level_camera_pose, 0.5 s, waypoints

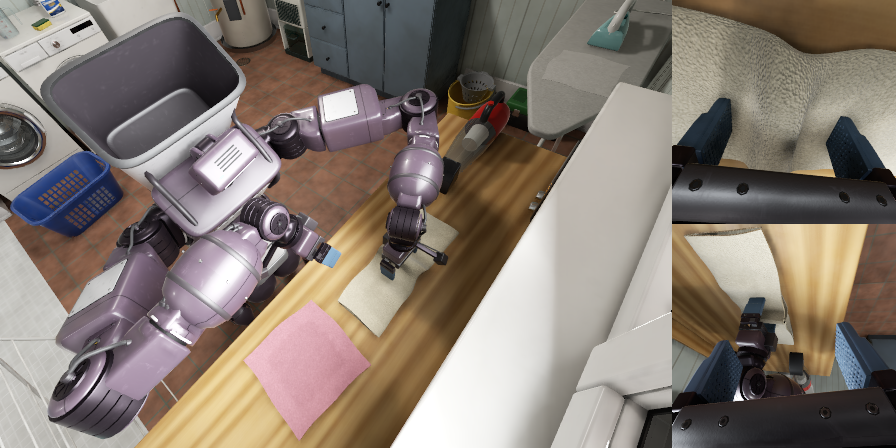R -109 628 366, 40 90 14, -72 22 66, 92. L 87 800 417, -1 100 0, -66 -1 -75, 94. Camera 820, -9 82 56, 99 11 0
R473657342540590514428522566092 L522700354499600500434499425094

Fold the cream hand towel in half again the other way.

R473657341540590514428522566092 L521701355498600500434499425084
